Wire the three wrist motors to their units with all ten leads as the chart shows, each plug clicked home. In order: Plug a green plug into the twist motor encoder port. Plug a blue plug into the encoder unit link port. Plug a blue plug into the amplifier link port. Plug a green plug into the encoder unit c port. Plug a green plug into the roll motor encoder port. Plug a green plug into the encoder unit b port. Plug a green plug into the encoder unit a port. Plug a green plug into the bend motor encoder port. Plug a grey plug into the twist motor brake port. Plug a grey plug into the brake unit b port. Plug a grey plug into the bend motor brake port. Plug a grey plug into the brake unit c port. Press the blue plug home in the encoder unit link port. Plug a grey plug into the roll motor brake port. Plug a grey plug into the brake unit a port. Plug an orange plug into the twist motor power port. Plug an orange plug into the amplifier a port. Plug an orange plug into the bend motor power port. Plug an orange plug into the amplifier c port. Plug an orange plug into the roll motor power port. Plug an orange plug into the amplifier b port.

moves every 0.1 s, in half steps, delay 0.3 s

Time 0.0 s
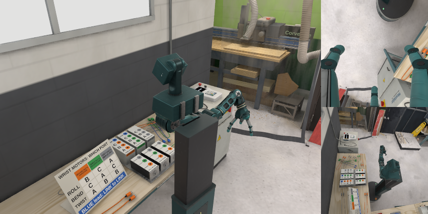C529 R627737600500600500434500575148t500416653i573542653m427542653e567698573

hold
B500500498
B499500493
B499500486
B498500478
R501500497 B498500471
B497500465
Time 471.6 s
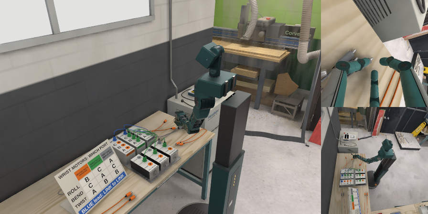C529 R548806719553572545583466456029t500478652i520511652m480511653e549748623

R507500491
R508500492t500499501
R508500492
R508500492
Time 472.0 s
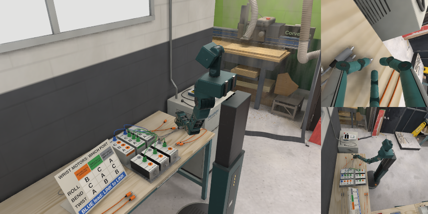C529 R549806717553572545583466456029t500478652i520511652m480511653e550749621

R507502491
R505502491
R501502497t500501499
R498502505
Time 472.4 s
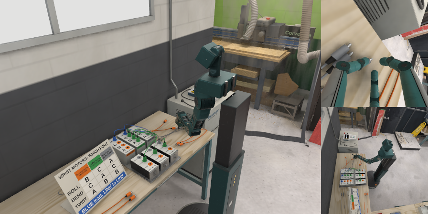C529 R551806716553572545583466456029t500477653i520511652m480511653e551750619

R495502509
R494500507
hold
hold
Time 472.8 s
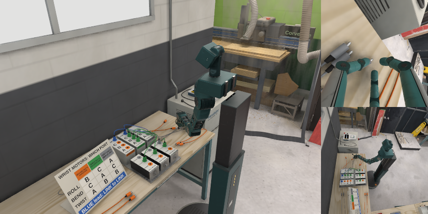C529 R551806716553572545583466456029t500478652i520511652m480511653e551750618

hold
hold
hold
hold
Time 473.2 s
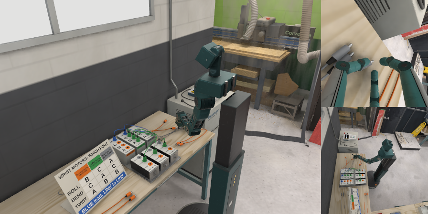C529 R550806716554572545583466456029t500478652i520511652m480511653e551750619

R498500501500506500500
R494498502499514498500
R490498502499520498500
R490500502498522501500
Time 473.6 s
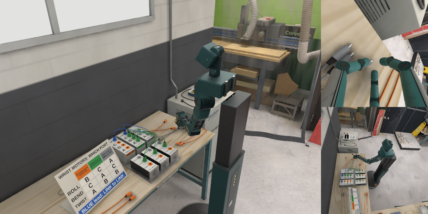C529 R550806716554572545583466456029t500478652i520511652m480511653e551750619

R490500502500522500500
R490500502500522500500
R490500502500522500500
R490500502500522500500
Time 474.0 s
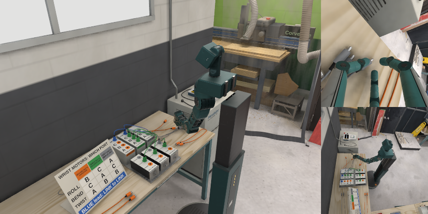C529 R549806717560572536575465444029t500478652i520511652m480511653e548747623

R491500499500518500500
R496502500
R497502499
R499504498
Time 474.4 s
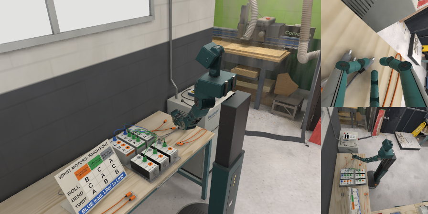C529 R547806717565571526565465433029t500478652i520511652m480511653e544743629

R500502496
R502500495
R503500492
R503500492
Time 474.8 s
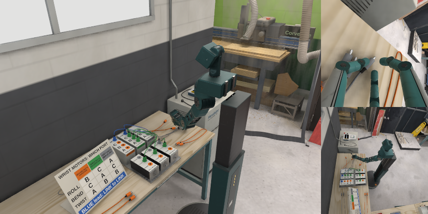C529 R547807716565572525564465432029t500478652i520511652m480511653e543742630

R502500490
R502500490
R502500490
R503500492
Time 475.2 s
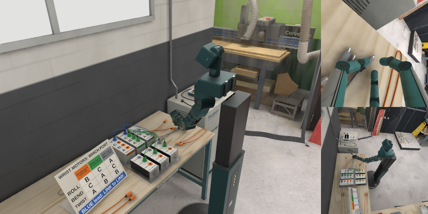C529 R547807715565572525564465432029t500478652i520511652m480511653e543743629

R503500492t500499501
R503500492
R502500490
R502500490
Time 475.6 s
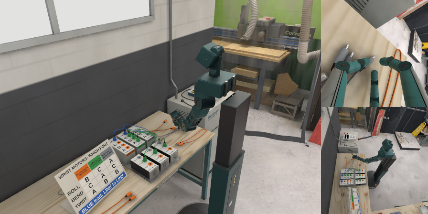C529 R548807713565572525564465432029t500478652i520511652m480511653e544745626

R502500490
R503500492
R503500492t500501499
R503500492
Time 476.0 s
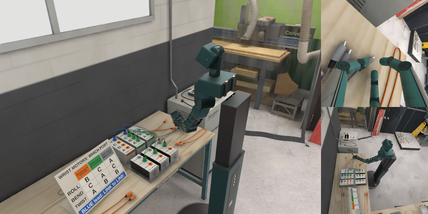C529 R548806711565572525564465432029t500477653i520511652m480511653e545746624

R503500492
R504500494
R504500494
hold
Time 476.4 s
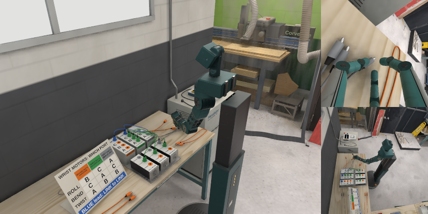C529 R549807709565572525564465432029t500478652i520511652m480511653e546747622

hold
Rt500499501
hold
R499502503499504498500
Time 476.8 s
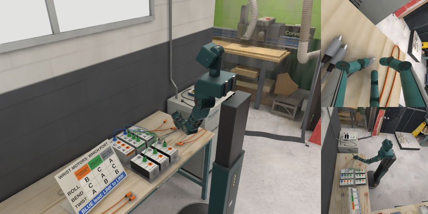C529 R550807708565572525564465432029t500478652i520511652m480511653e546748621

R497502503500508496500
R493504505502512495500
R492504506502512495500
R493502505501512493500
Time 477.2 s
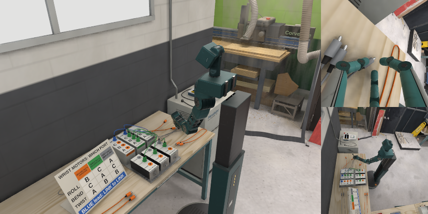C529 R549807709566571523562464431029t500477653i520511652m480511653e546747622

R494502507501512493500
R494502507501514493500
R493502505502514495500
R494502502503510497500
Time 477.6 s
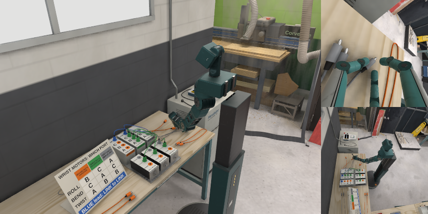C529 R548807710572567518554463425029t500477653i520511652m480511653e542744627

R498504501
R500506500
hold
R500504500
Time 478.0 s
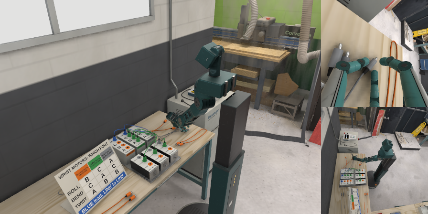C529 R547808710575565513546462420029t500477653i520511652m480511653e538738633

hold
hold
R500504500
hold
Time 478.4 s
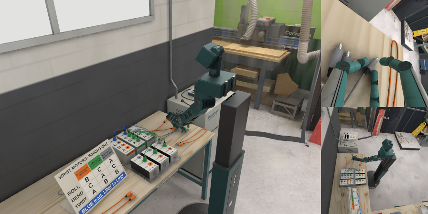C529 R547809711575565513547462420029t500477653i520511652m480511653e537737634

R499504498t500499500
R500500500t500499500
hold
hold
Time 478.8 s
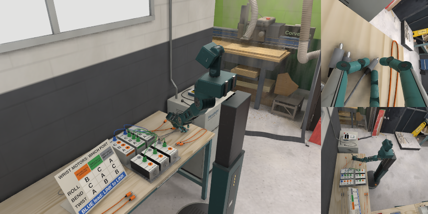C529 R547809711575565513547462420028t500478652i520511652m480511653e537737635

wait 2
Rt500499500
R499500498t500501500i499499500m502499500
Rt500504499i494497498m506496498
R497502499t500508497i490494496m510494495
Rt500509496i489493494m512493494
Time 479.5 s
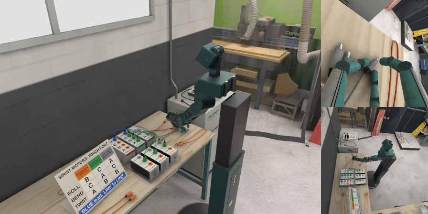C529 R547809711575565513547462420029t500478652i520511652m480511653e537737635

R498502501t500505498i494496497m507496497
Rt500506498i495497498m506496497
R500502500
Rt500507498m507496497
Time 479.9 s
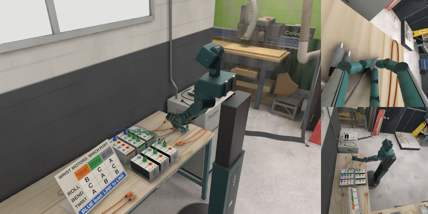C529 R547809710575565513547462420011t500483650i510506648m488507649e537737635

hold
Ri499499500
Rm508495496
hold
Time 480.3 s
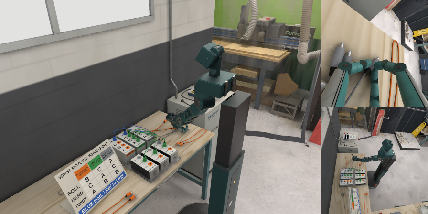C529 R547809710575565513547462420008t500484651i506504647m488507650e536736635

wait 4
R500494500
R500486500
R500480500t500508497i499499500
R500480500
hold
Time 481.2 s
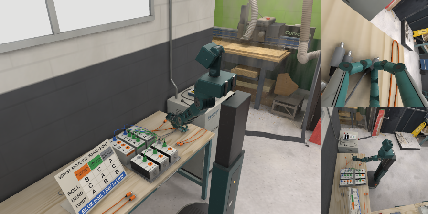C529 R547809710575565513547462420008t500484651i505503647m488507650e537737635

R500496500499500498500
hold
hold
R500492500
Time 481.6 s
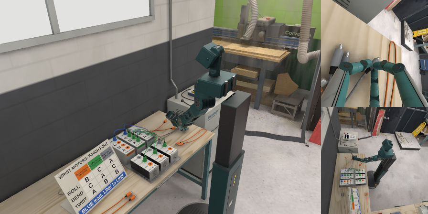C529 R547806711575565513547462420007t500484651i504503647m488507650e538739632

R500484500
R500478500
R500474500
R498474501
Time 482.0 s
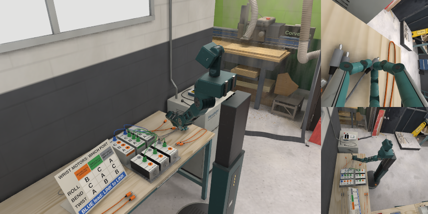C529 R547805711576564513546461420007t500484651i504503647m488507650e537738633

R497476499498500501500
R485480495496500506500
R471482493494502511500
R452480489488502518500
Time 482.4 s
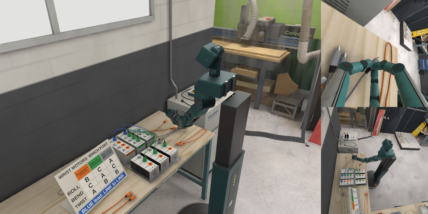C529 R546800711575564513547462420007t500484651i504503647m488507650e538740631

R441474488484500524500
R434472486483496527500
R436474486485496526500
R439474484485496526500
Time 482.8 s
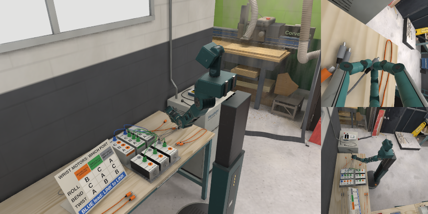C529 R541796709570571509549461422007t500485651i504503647m488507650e537740631

R443472483483496527500t500507497i501501501m507496497
R444472484483494527500t500506497i503501501m506497498
R444474484486494528500i501501501m507496497
R444472484486492528500t500505498i502501501m507497497
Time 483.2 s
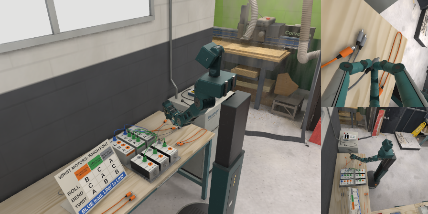C529 R527791705555583502558463428006t500485651i504502647m488507650e535737633

R446472484486492528500i500500501m507497497
R447472483486492528500i499499500m508496497
R449472482486492528500t500505498i498499499m508496496
R451468481487490527500m508496496
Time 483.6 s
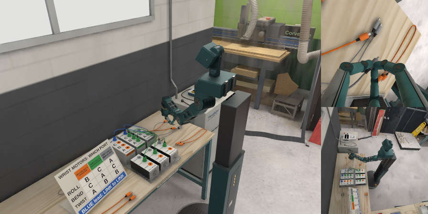C529 R514785702538592494569468435006t500487650i506504648m488507651e534735635

R452468479487490527500m508497496
R451468477487490527500t500504499i501500501m507497497
R451470477486490528500t500503499i502501501m506498497
R451470477487490527500m505498498
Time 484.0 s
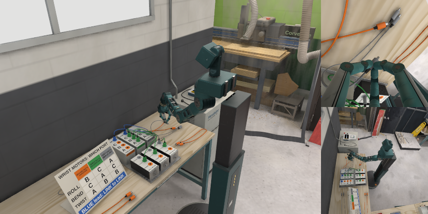C529 R502779698520597487579476443005t500487651i505503648m488507651e534733637

R452470474487490527500t500502499i503502501m504499498
R452470472487490527500i503502502m503500499
R452468472487490527500t500501500m503500499
R452470472488490529500
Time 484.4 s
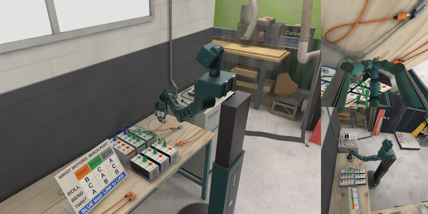C529 R492773692502598479586487451006t500487651i506504648m488507651e533732639

R451472471488490529500t500497502i505503503m497502502
R503500501499500498500
R523512514505504487500
hold
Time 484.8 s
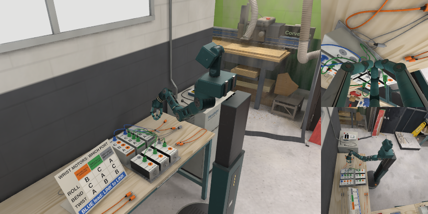C529 R481766686485594470591501459006t500488651i509505650m490506651e533731639

R500500500
hold
hold
hold
